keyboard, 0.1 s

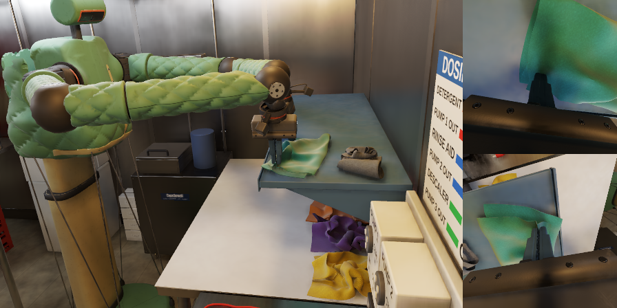R 93 367 944, 4 98 17, -98 0 22, 2. L 164 380 1149, 21 98 -6, -28 0 -96, 0. Base. Camera 1646, -3 34 94, 100 8 0

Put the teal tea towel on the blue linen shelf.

R> x2 L> d1 w2
